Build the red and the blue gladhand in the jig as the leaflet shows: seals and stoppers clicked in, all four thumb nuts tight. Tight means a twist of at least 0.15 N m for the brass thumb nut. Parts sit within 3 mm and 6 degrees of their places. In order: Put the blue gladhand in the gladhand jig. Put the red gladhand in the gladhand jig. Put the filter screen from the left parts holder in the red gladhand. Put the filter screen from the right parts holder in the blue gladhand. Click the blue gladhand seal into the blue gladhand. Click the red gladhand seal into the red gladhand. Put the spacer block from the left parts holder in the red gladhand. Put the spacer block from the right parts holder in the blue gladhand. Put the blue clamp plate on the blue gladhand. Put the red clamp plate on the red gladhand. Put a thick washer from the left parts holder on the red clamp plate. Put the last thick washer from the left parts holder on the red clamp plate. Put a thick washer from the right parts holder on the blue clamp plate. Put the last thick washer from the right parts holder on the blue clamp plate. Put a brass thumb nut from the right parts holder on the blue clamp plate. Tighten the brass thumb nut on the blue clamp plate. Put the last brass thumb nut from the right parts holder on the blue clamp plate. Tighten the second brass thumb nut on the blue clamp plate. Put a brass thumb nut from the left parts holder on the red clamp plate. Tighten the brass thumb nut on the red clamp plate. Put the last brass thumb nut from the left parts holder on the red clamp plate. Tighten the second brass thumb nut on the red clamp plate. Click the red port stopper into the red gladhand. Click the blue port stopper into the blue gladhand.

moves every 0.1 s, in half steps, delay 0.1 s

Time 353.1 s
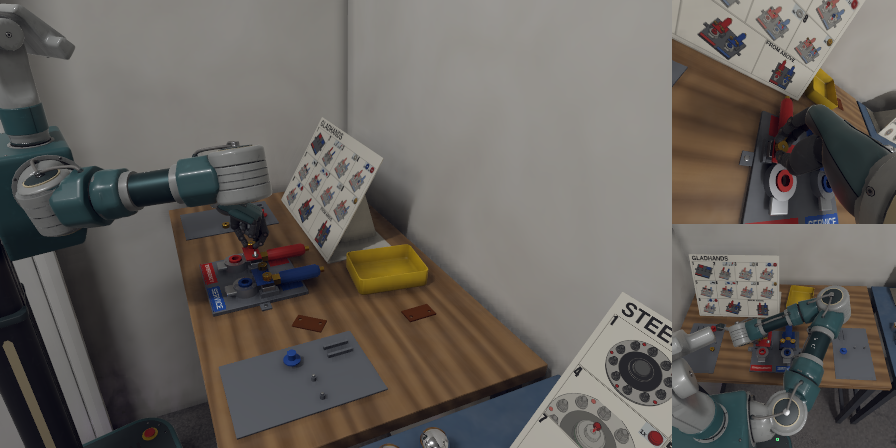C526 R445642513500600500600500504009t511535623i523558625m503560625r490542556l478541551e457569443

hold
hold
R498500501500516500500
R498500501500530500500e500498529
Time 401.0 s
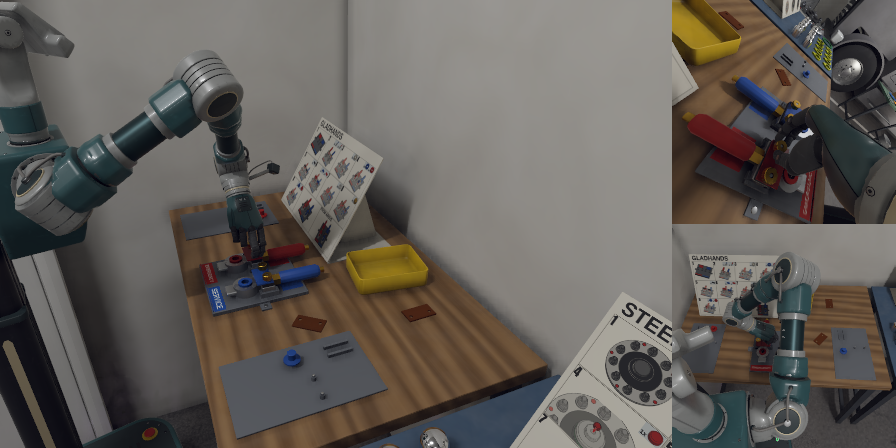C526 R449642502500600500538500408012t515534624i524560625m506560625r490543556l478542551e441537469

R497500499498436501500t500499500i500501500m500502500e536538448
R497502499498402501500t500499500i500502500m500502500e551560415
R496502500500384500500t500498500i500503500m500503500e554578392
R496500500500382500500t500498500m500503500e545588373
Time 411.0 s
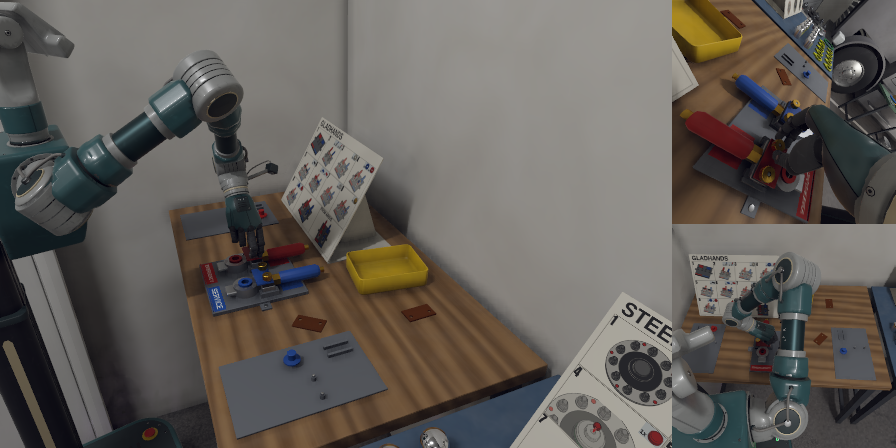C526 R448642502500600499544500410013t516532624i524563626m506558625r490543556l478542551e444539466

R501500502500394500500t501499500i500502500m500502500e555574400
R499500503500390500500t501497500i500503500m500503500e549586387
R496500502500390500500m500503499e533574381
R496500500500390500500e515560374
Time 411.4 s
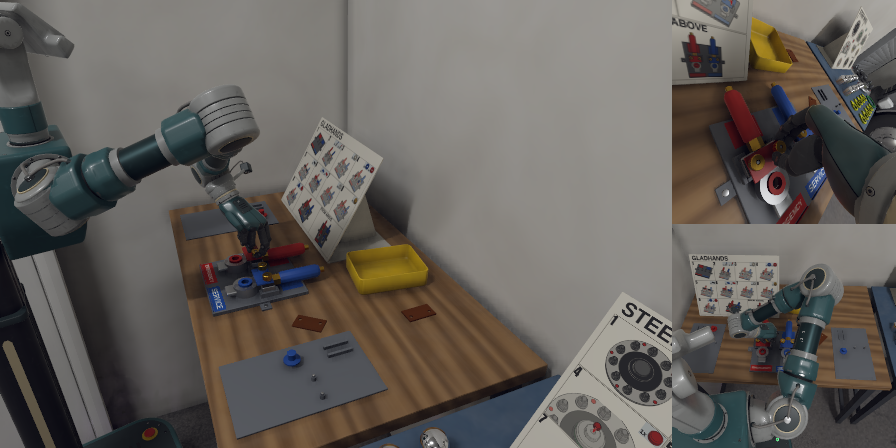C526 R449642502499600499588500452018t516531624i524565626m506561625r490543556l478542551e452550450

R493498499500388500500i500501500m500502500e499558359
R495500498500388500500r500498504l501498502e484564351
R497500497500390500500t499500500i500500499m500502501r500499503l501498503
R497500497500390500500l501498503
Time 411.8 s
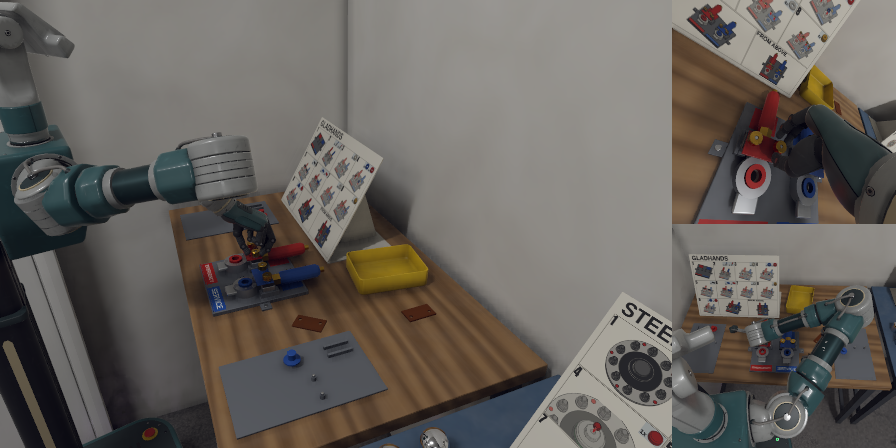C526 R449642502499600499597501526022t516529624i524567626m506564625r490542557l478541552e453562424

R497498499500396500500i500499499r500500502l500499504
R497500499501404502500t500499500i500499500
R497500499501416502500t500499500r501497504
R499500498501426502500r500498504l501500502
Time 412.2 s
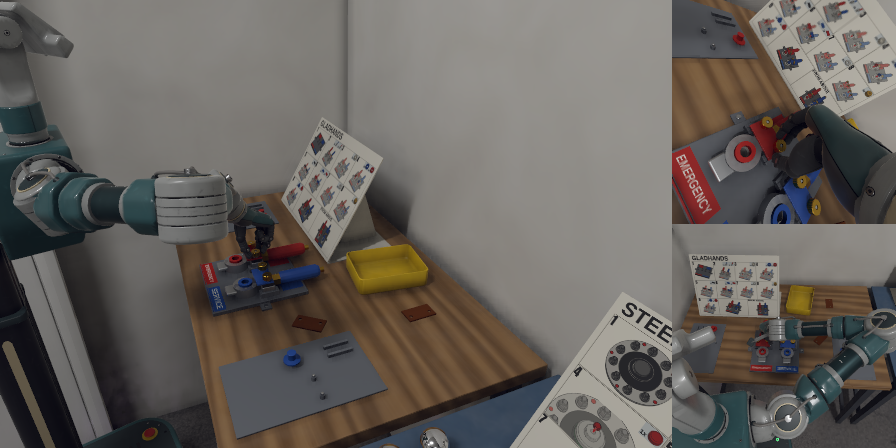C526 R449642501501600498556501583022t515529624i524566625m506565625r490542560l478539556e446567404

R499498498501432502500m501500500
R498498501501440502500m501500500r500500502l501500502e496508491
R498498501501462502500r500501502
Rl500500501
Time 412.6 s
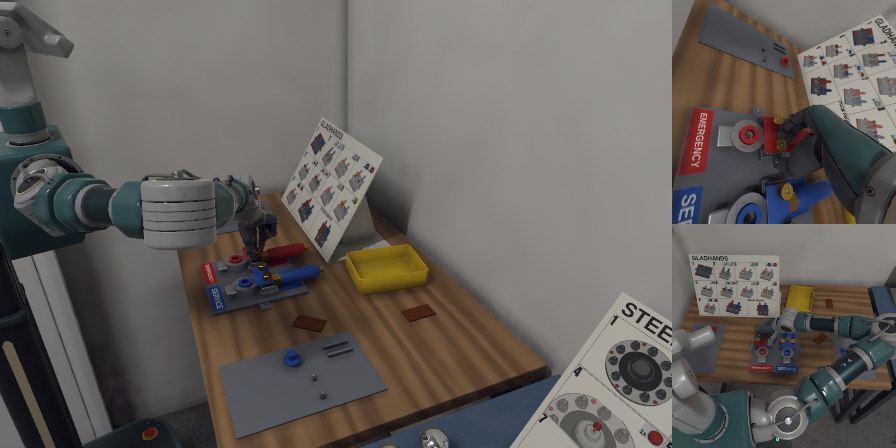C526 R449642501501600499512501599023t515528624i524566626m506566625r490539564l479539558e443566400

hold
hold
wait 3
R495500504
R494500507e503510501
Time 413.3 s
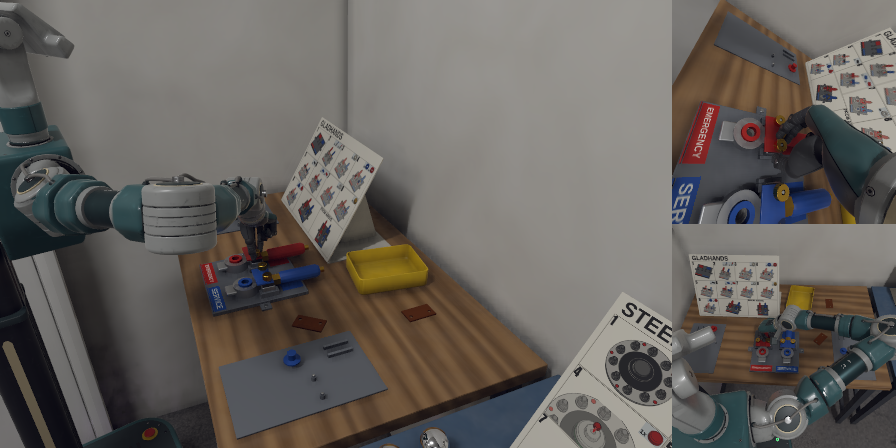C526 R450642501500600500505500600023t515528624i524566626m507566625r490540566l479539559e443568400

hold
hold
hold
R496500502502502499500t500502500i500497500m500497500
Rt500504500i500494500m500495500e498510496
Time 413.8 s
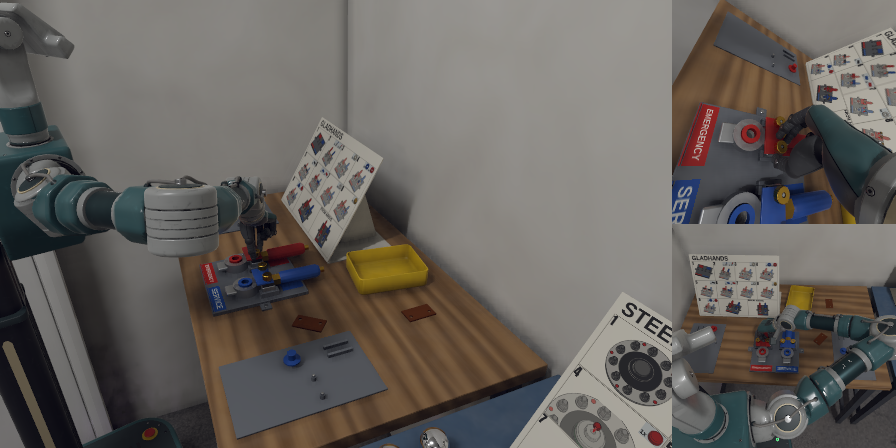C526 R449642502500600499505501600023t515528624i524566626m507566625r490540566l479539559e444569401

R498500501500504500500t500504500m500495500
R498498501500506500500t500504500i500494500m500494500e498514496
R496500502500512500500t500504499i499497499m499497499e498516490
R496500500500518500500t501517495i498491497m499492496r500500498l500501498
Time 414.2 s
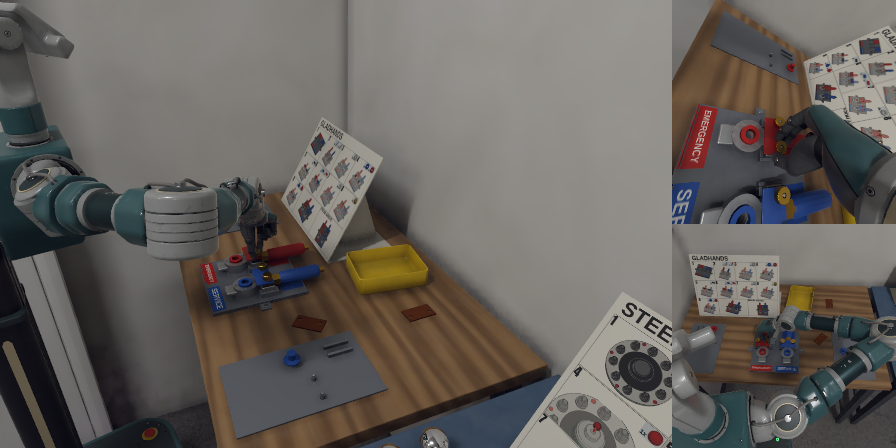C526 R449642502500600500508500600016t515531624i524561626m507562626r490540566l479539559e444570400

R496500500499528498500t503529488i497487494m499487492r500500497l501500497e498516492
R496500502499534498500t504531486i497485494m499484492r500500497l501500497
R496500502500540500500t504531486i497484494m499483492r500500497l501501498
R499498503500540500500t502523491i498488496m500486494r500500497l501501498
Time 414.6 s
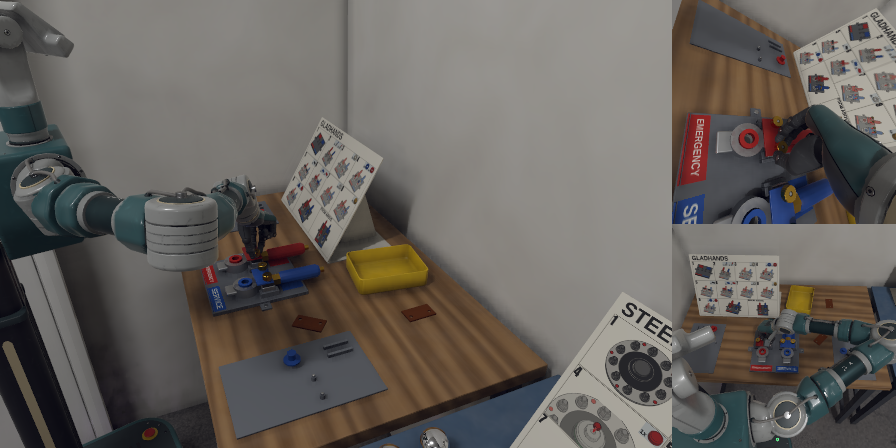C526 R449642502500600499525500597011t515534624i523558625m506561625r490540563l479539557e444573399

R499498503500540500500t501520492i499490496m500487494r500500497l500500498
R498500501501540497500t499520492r500500497l500500498
R496500502501542497500i498492497l500500498
R496500502500542500500t499521492r500501497l500501498
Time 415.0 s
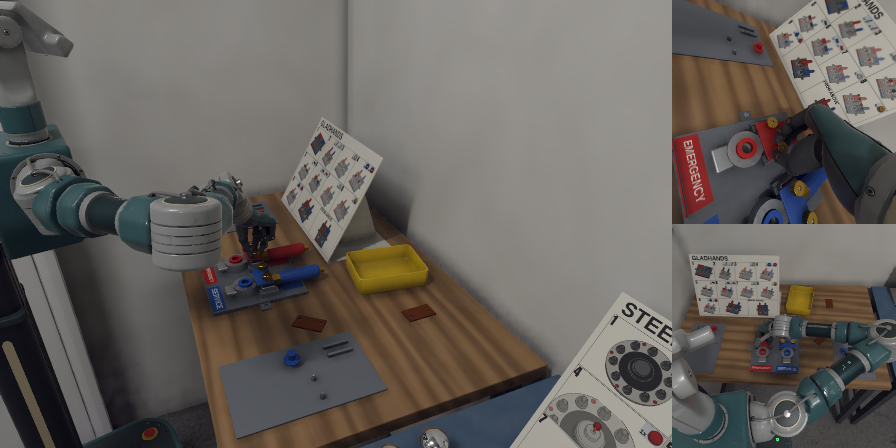C526 R449642502500600500550500586010t517534624i524556624m506560625r490540560l479540554e445574401

R499500503500540500500e514496526
R498500501500540500500
R498498501499540498500t500522491i498492497m500486494r500501499l500501499
R498500501500540500500t500525489i498490496m500485493
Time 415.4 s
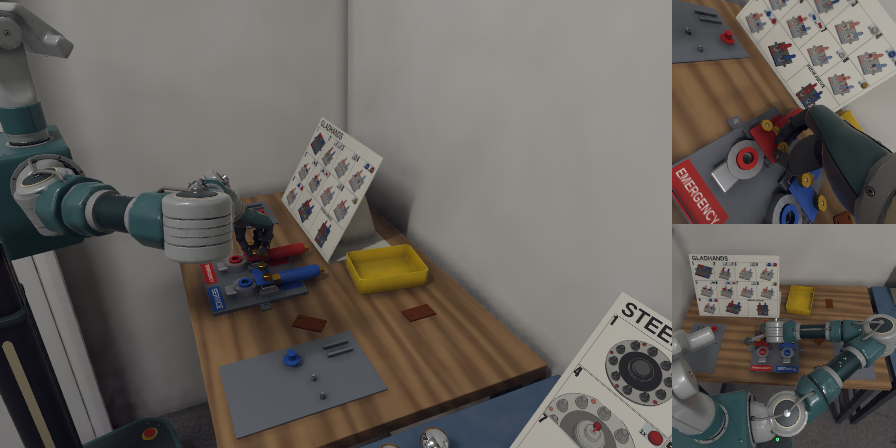C526 R449642502500600500573500569010t516534624i523556625m505561625r490541557l479541552e448574406

R496500502500540500500t499521492i499493497m500487494r499501499l500501499
R496500502500540500500r499501499e518492540
R496500502499540498500
R496500502499540498500i498494498m500486494r500501500
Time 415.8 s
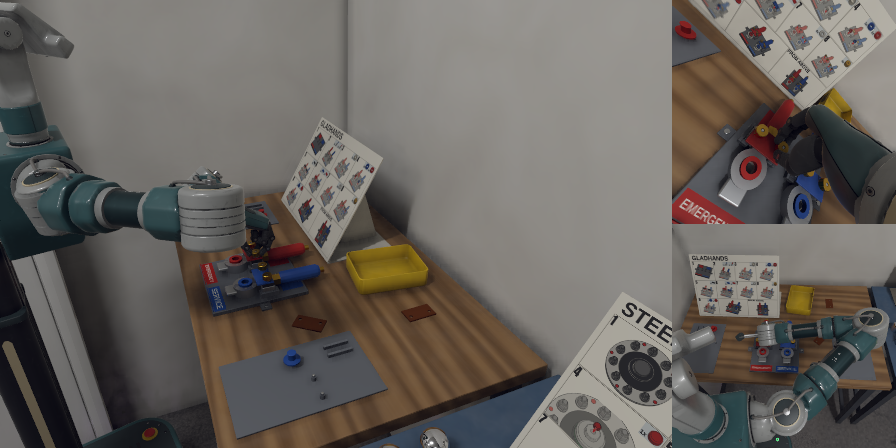C526 R449642502500600500589500546009t515534623i524555624m506561625r490542556l478542551e451574414

R496500502500540500500
R496500502500540500500
R496500502500540500500e512496545
R496500502500538500500e510486541
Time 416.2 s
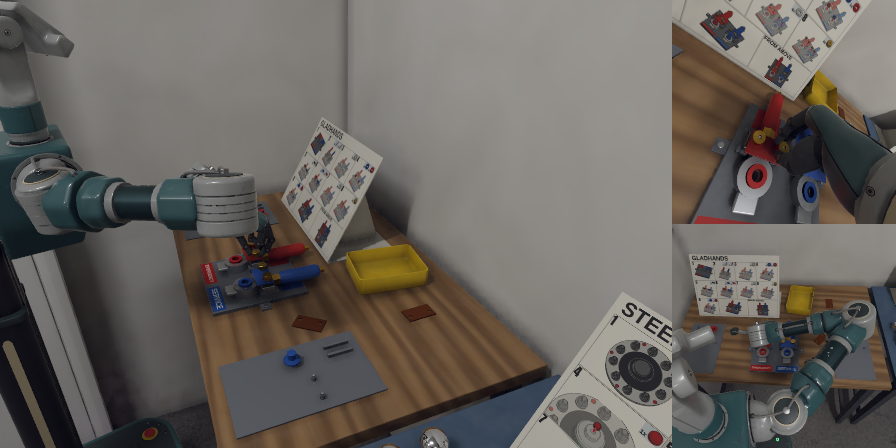C526 R449642503501600500599499516010t514534623i523556624m506562626r490543556l478542551e455573426

R496500500500524500500t503523491i498492497m499483492
R496500500t504522491i499494497
Rt504520493i499495498m499484493
hold
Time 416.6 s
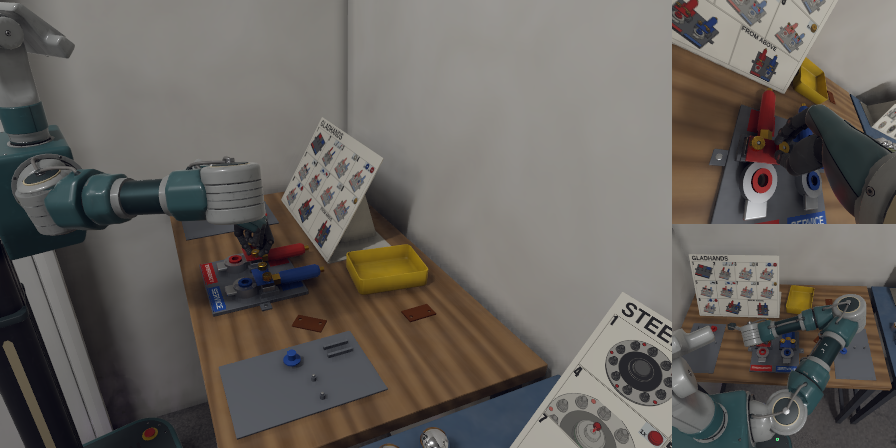C526 R449642503501600500600499502009t513535623i523555624m506562626r490543556l478542551e456572430

Rt503520492
Rt501510497i499497499m500492497
R498498501t499500500i500499500m500499500
R497496499t500499500i500501500m500501500
Rt500499500i500501500m500501500
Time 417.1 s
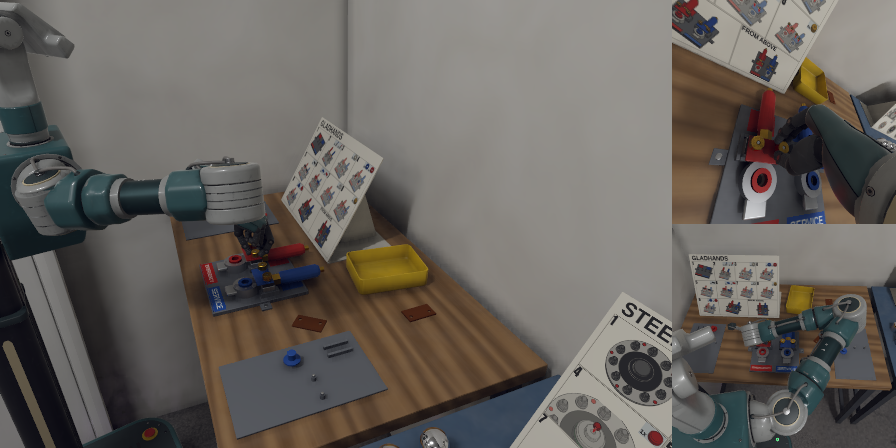C526 R449642503500600500600500503012t514533624i524556625m506563626r490543556l478542551e456572430

Rt500499499i500502499m500502499
Rt500498500i500503500m500502500
Rt500495500i500508500m500504499r500499502l501498502
Rt501496501i500509501m500503500r500498506l500499503
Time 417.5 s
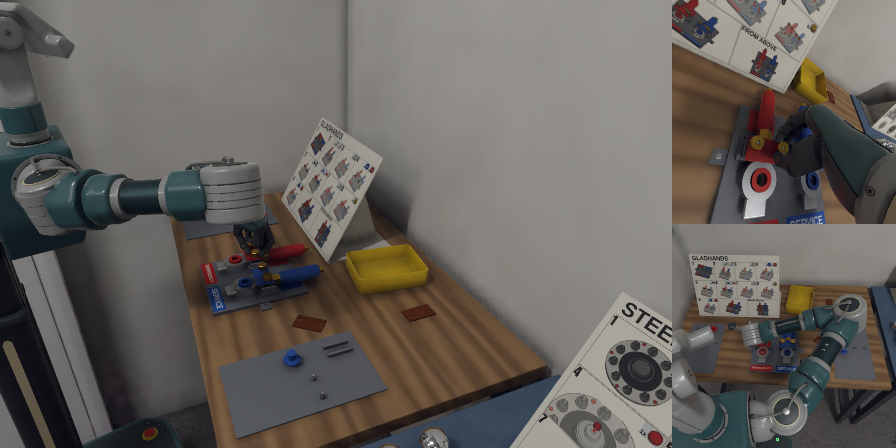C526 R449642502500600500600500503019t514530624i524561624m506566626r490542557l478541551e456572429

Rt501497501m500501500r500499505l501498506
R498498501i500503501m500499500r500499503l500500504
R497498499500498500500r500500502l500500502
R497498499500488500500i500499500r500500502l500500502
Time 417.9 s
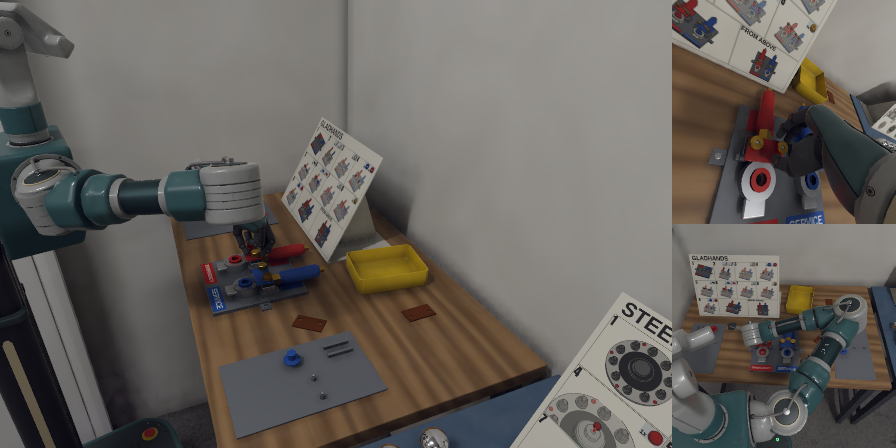C526 R449642502500600500600500503025t515527625i524568626m506567626r490541562l478540556e456571429

R497498499498454501500r500500502
R499498498498418501500r500500502e470498402
R498498496500398500500r500500502l500500501
R496498495500394500500
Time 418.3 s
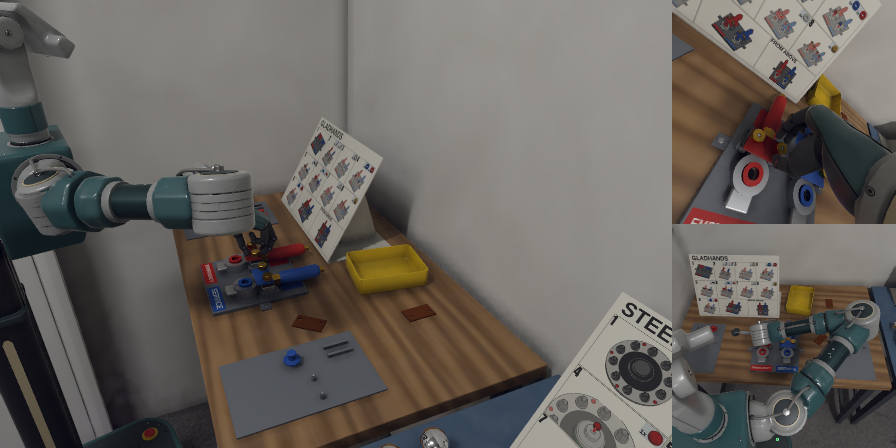C526 R449642502500600499592501539025t515527625i524567625m506567626r490541564l478540558e453571420

R497500497500400500500e454508409
R499500498500406500500r500499501l501499501
R500498500501414502500
R499498498501420502500
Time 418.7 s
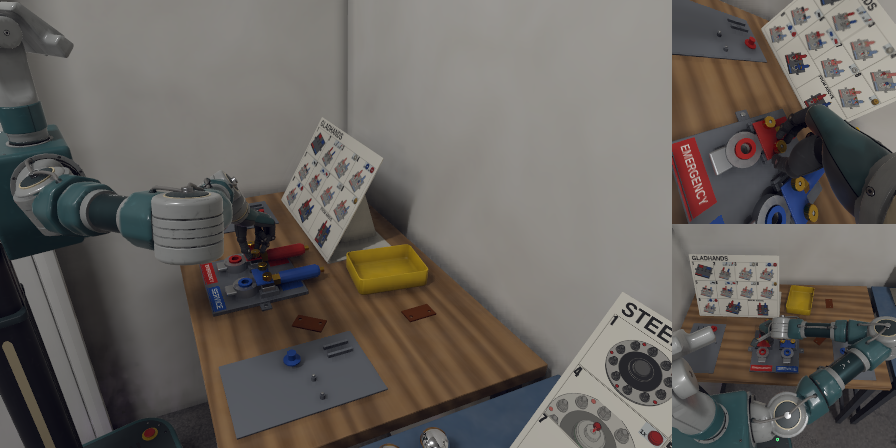C526 R449642501500600499547501588025t515527625i524567625m506567626r490540566l479539559e445572402

R500498500501426502500
R498498501503446501500
hold
R496500500500494500500
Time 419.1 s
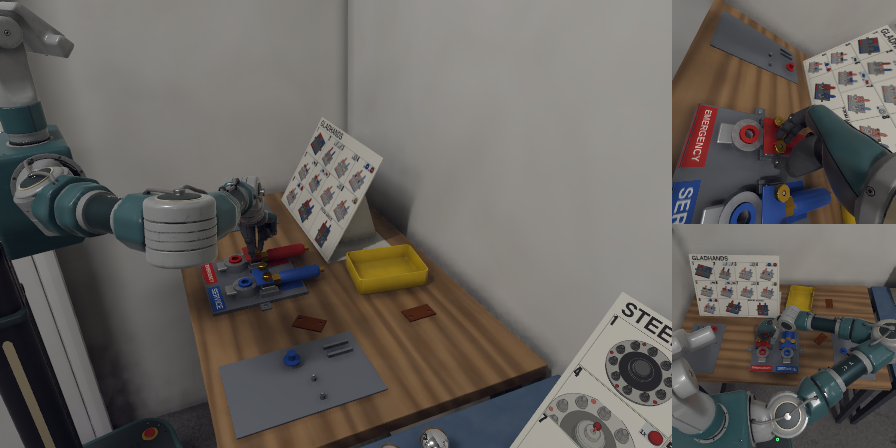C526 R449641501500600500505500600025t515527625i524567625m506567626r490540566l479539560e443572399

hold
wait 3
Rt500505500i500496500m500496500
R496502502500502500500t500506500i500495500m500495500
R496502502500504500500i500495500m500495500
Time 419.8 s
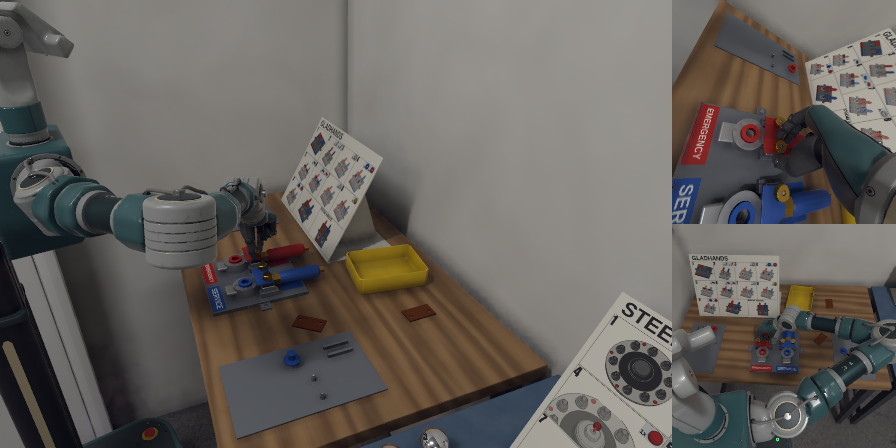C526 R449642501500600500505500600020t515530625i524564625m506565626r490540566l479539560e443572399

R496500502500506500500t500505500i500495500m500494500
R496500502500512500500t500500499i500495500m500500499
R496500502499518498500t501503499i499499500m500498499
R496502500499528498500t502515495i498495498m500493497r500500499l500500499
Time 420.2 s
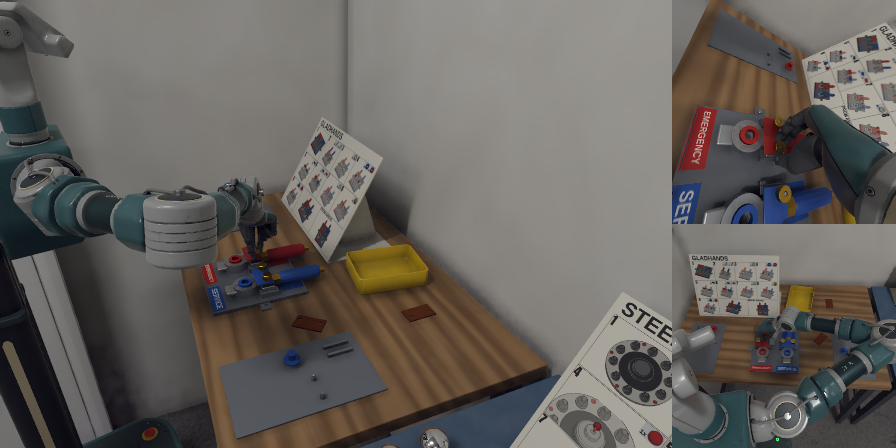C526 R449642501500600500512500599015t514531625i525560626m506563626r490540566l479539560e443572399

R496500502500536500500t503526490i498490495m499487494r500500497l500500497
R496500502502540499500i498489496l501500497
R497500503502540499500t504523491r500500497
R497498503499540498500m500488495r500500497l501501497
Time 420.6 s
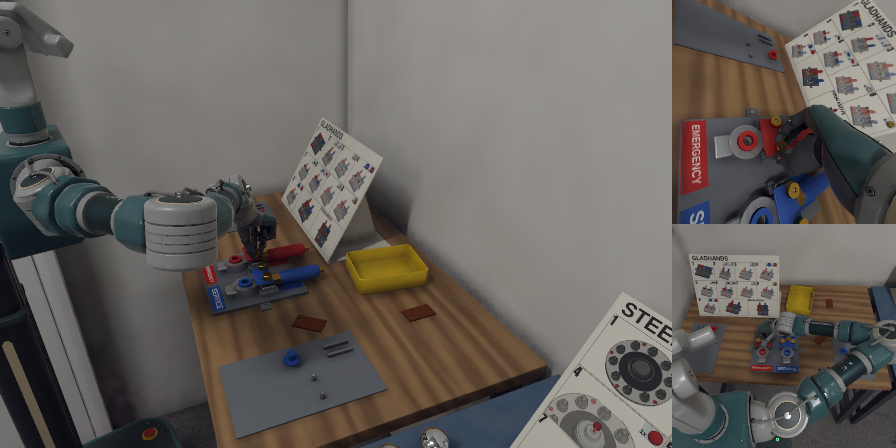C526 R449642501500600500535500594011t513534624i524559625m506561625r490540563l479539557e443573399

R497498503500540500500t505523491i498490496
R497500503500540500500i498489496m500487495r500500497l500500498
R496500502502540499500t506526490m499486494r500501497l500500498
R496498502499540498500t507529488i497488495m499485493l500500498
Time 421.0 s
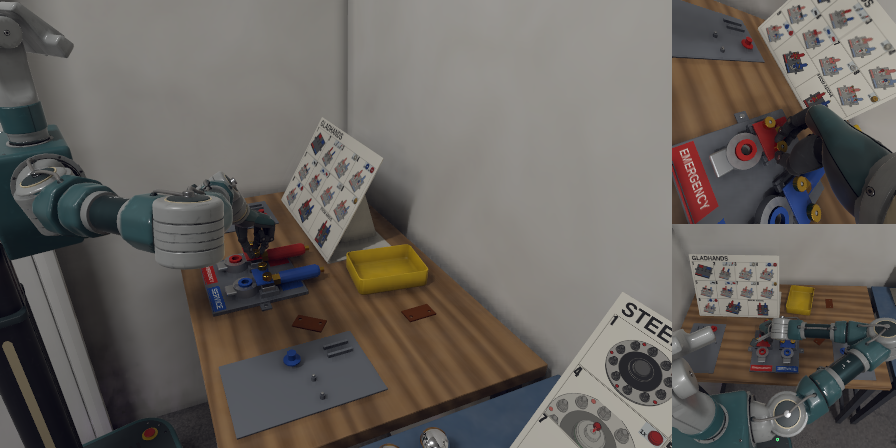C526 R449642502500600500559500581011t513534624i524558625m507561625r490540560l479540554e445574402

R497500503499540498500t507532485i497486494m499483492r500501498l500501498
R497500503500542500500r500501498
R497498503502542499500t508531486l500501499
R499500503500540500500t510531486r499501499l500501499
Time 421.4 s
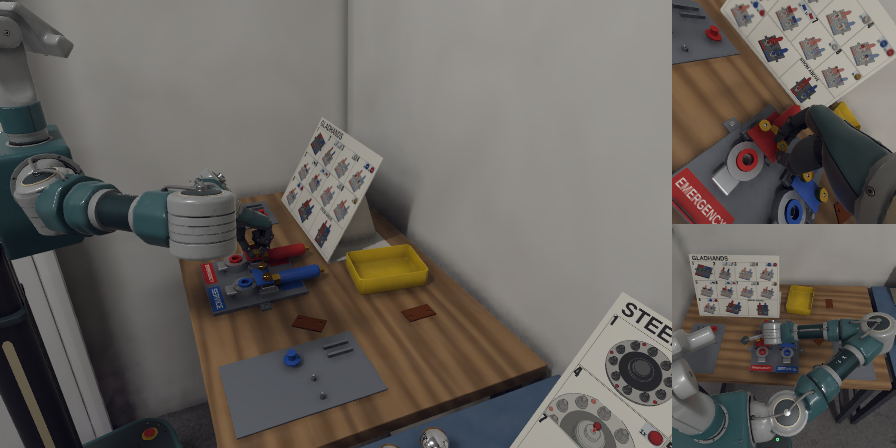C526 R449642502500600500581500558010t511535624i525557624m507562625r490541557l479541552e449574410

R499500503500540500500e518494538
R496500502500540500500
R496500502500542500500t511532485i496488495r500502499
R496500502500542500500
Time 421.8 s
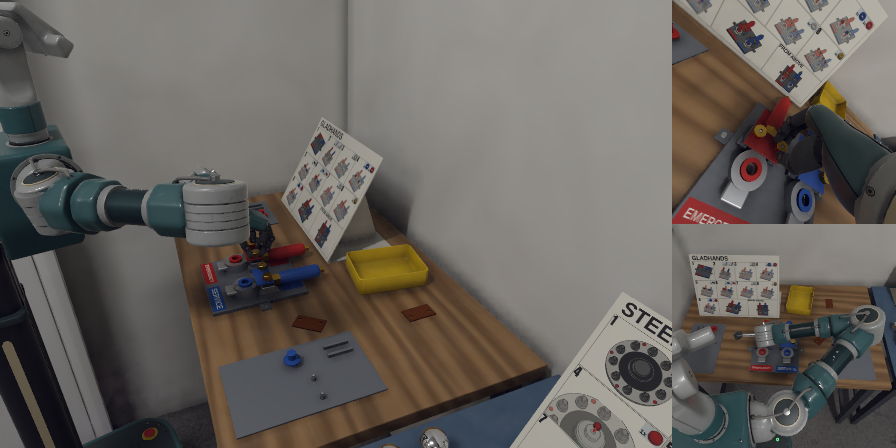C526 R449642502500600500593499537010t511535624i525557624m507562625r490542557l478541551e452573416

R499500503500540500500
R498500501498540501500t513532485m498482491e512494550
R498500501498538501500e510484546
R498500501499526498500
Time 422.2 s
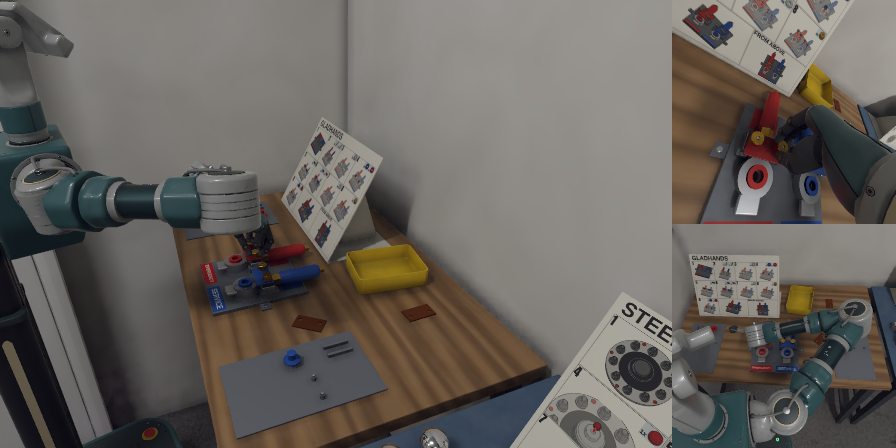C526 R449642502500600500599500510010t510535624i524557624m506562625r490543556l478541551e455574425

hold
hold
hold
R500500500498512501500t515532485
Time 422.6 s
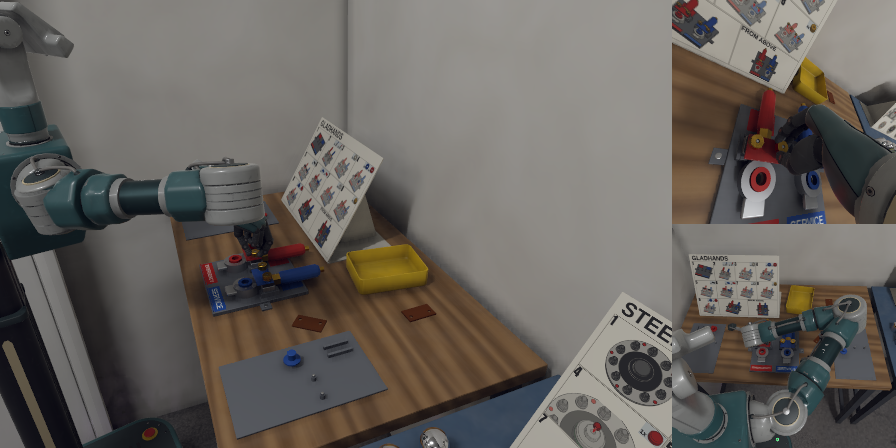C526 R449642502501600500600499503010t510535624i523557624m505561625r490543556l478541551e456572430

R499500498498522501500
R500500500500528500500
R499500498500530500500
R499500498500530500500e503500525
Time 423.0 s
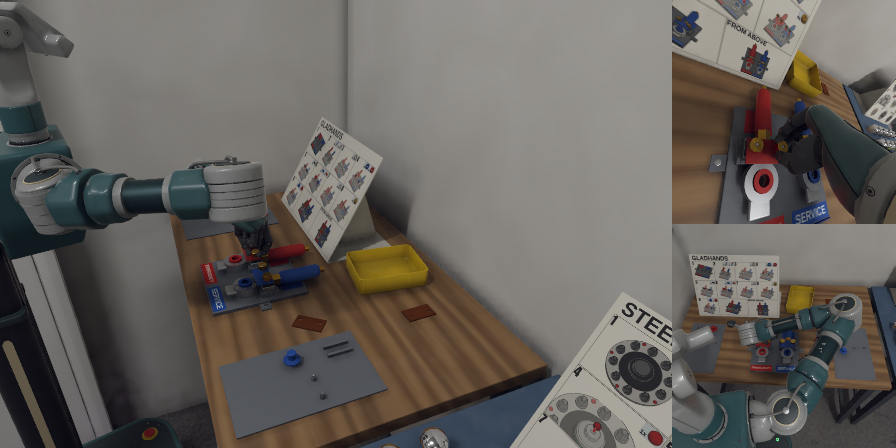C526 R449642502501600500599499489010t511535624i524557624m505561625r490543556l478541551e456572433

R500500500500528500500
R500500500500520500500t516532484i497486494
R497500499500500500500
hold
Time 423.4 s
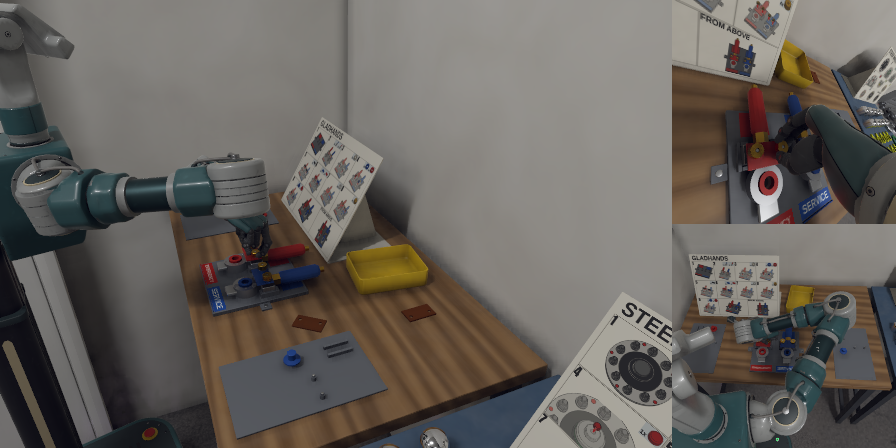C526 R449642502500600500597500474010t510535624i524557624m505561625r490543556l478541551e457573437

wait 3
R498498501t515529487i497487495m500484493
Rt508514496i499494498m500493497
R498496501t500499500i500500499m501500500
Rt500499500i500501500m501501500
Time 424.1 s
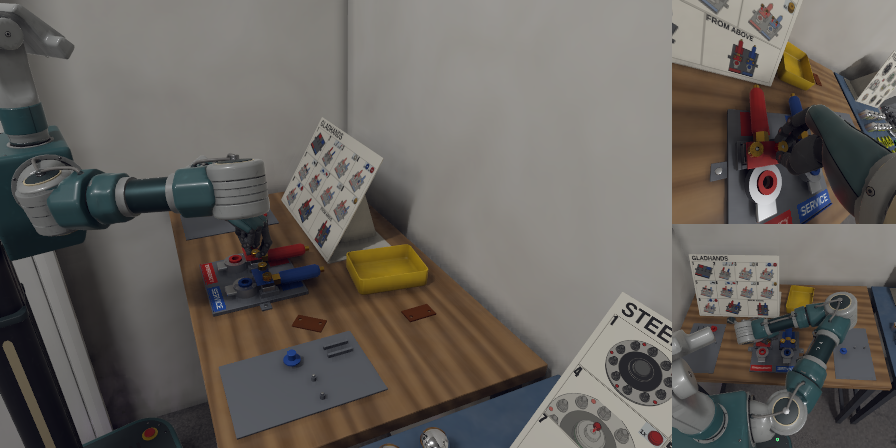C526 R449642502500600500597500478010t511534624i524558625m504561625r490543556l478541551e457573436

Rt501499500i499502500m500502500
Rt501499499i500502500
Rt501497500i500504500m499504500
R497498499t503494500i500507500m501505500r500498503l500500503
Rt504495501i499507501m501503500r500499503l500499503
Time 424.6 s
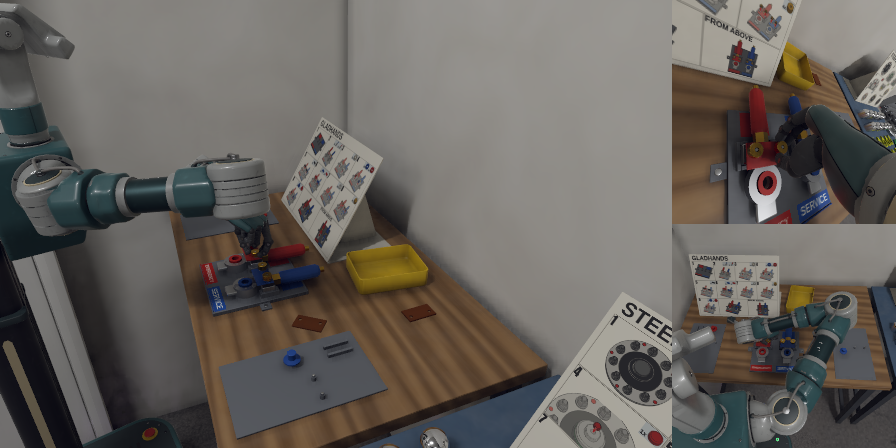C526 R449642502500600500597500477021t511529624i524563625m504567626r490543557l478541552e457572436

R497484508500490500500i500504501m502500500r500498506l501498506
R495460522500474500500t502500500r500499503
R493452547500462500500i500499500l500500503
R489470582500454500500r500500502l500500502e500476538
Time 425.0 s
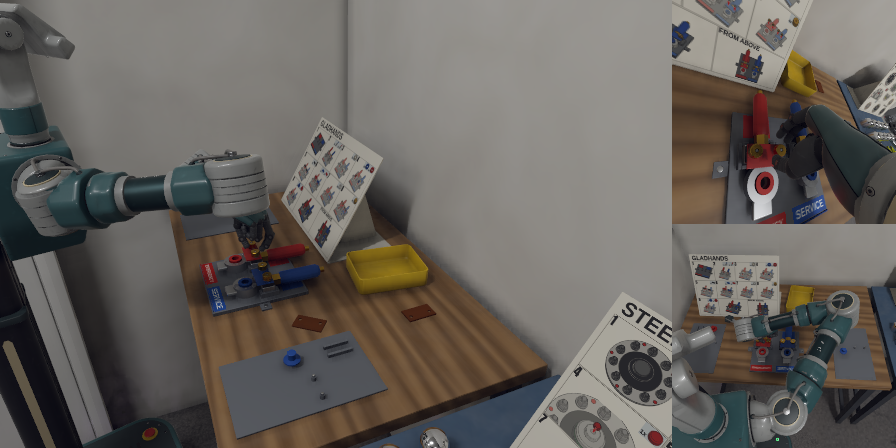C526 R449637505500600500599500488026t514527624i524567626m506567626r490541562l479539557e457571436

R490492608498452501500l500500502e502484565
R489502620500452500500r500500502
R490506617500452500500r500500502
R487506616502452499500r500500502
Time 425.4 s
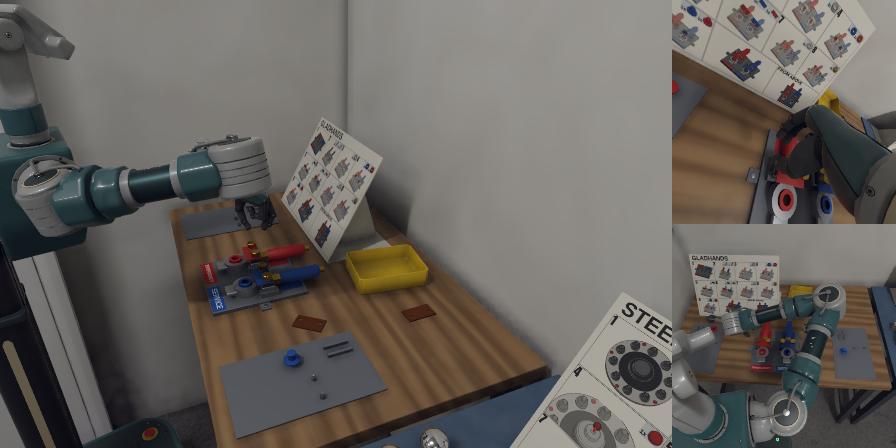C526 R447636528500600499597500524025t515527624i524567626m506567626r490541564l478539559e457568450

R489506615502452499500e495506566
R488506618500452500500r500499501e493506567
R490504617500452500500e491510566
R488506618502452499500e488514565
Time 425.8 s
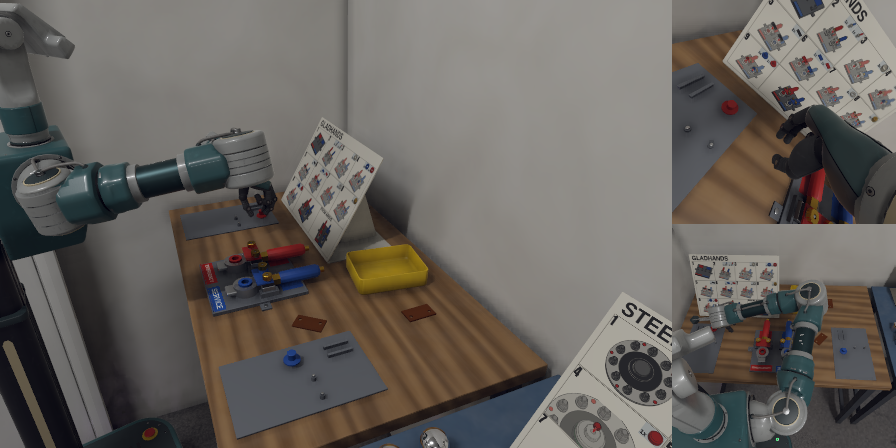C526 R446637552500600499584501555025t515527624i524567626m506567626r490540566l478539559e455569464

R488512613503452501500e485518564
R489518609503450501500e485524562
R492530587502454499500
R495542551502464499500
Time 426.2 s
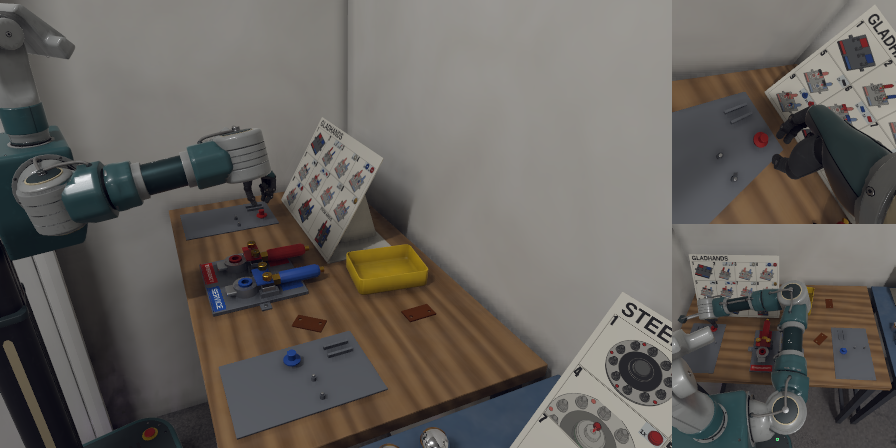C526 R444639571500600499564501577025t515527624i524567626m506567626r490540566l478539559e453571473

R496540520500476500500
R499524503
hold
hold
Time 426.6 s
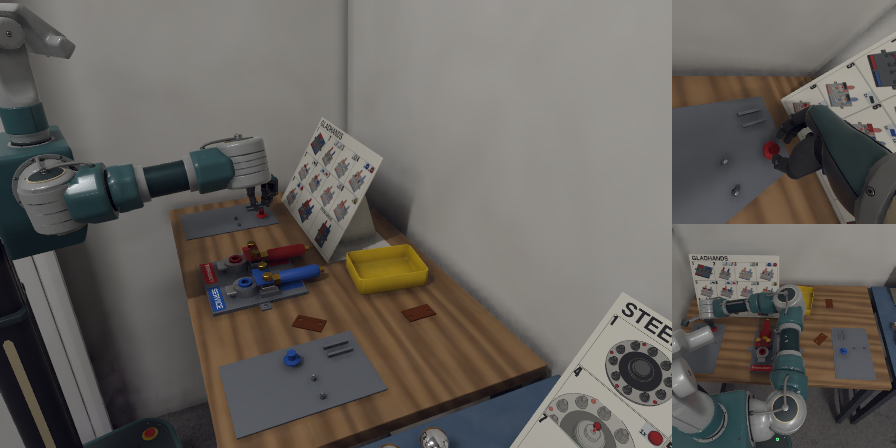C526 R444645575500600499552501585025t515527624i524567626m506567626r490540566l478539559e452576477

hold
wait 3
R496518500
R494534501
R494532501
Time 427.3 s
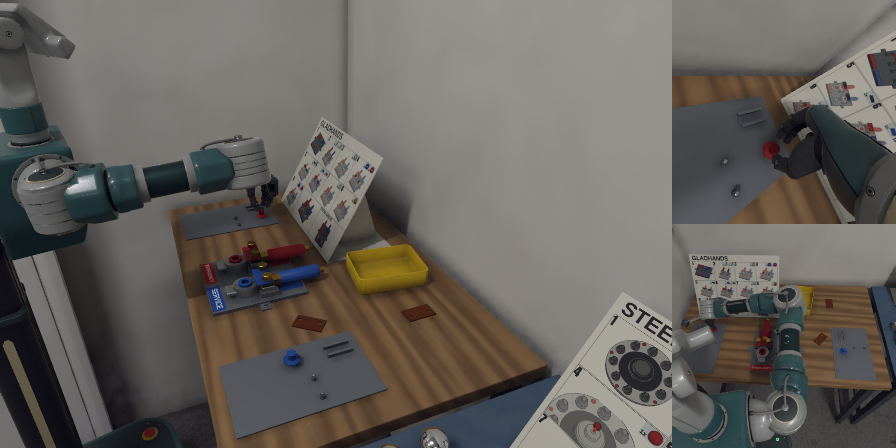C526 R444646575500600499553500585025t515527624i524567626m506567626r490540566l478539559e452577477

hold
hold
hold
Rt500503501i500495500m500494500
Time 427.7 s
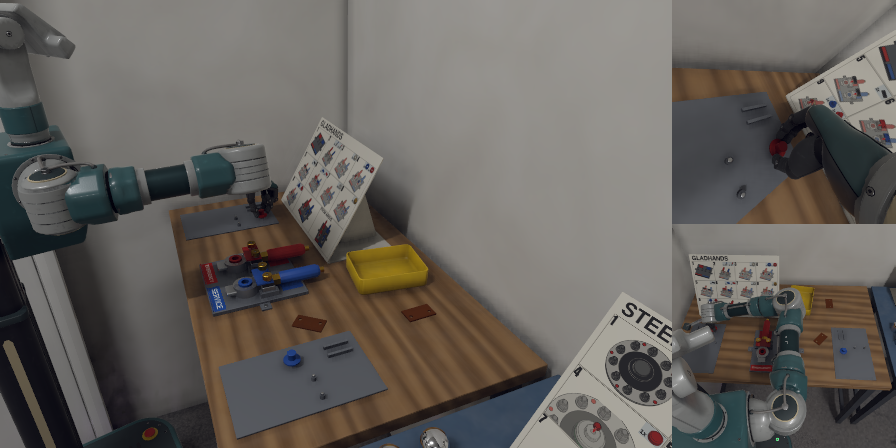C526 R443650575500600499553501585025t515527624i524567626m506567626r490540566l478539559e452579477

hold
Rt500504500i500494500m500494500
Rt500506500i500494500m500494500
Rt500506500i500494500m500494500
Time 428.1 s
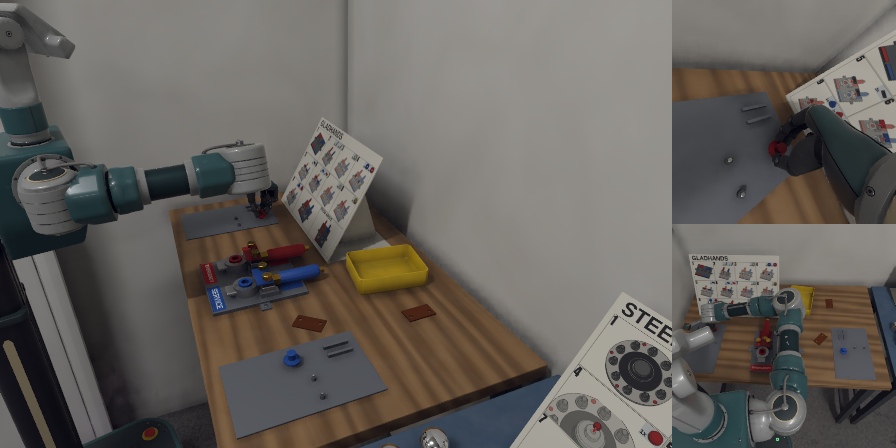C526 R443650575500600499553500585017t515530625i524562626m506561626r490540566l478539559e452579477

Rt500501500i500494500m500494500
R497486497500494500500i500494500m500498499
R497462493500486500500t501507498i500498499m500496498e505474482
R496442471500478500500t501515496i499497498m500495497r500500498l501500499e511460457
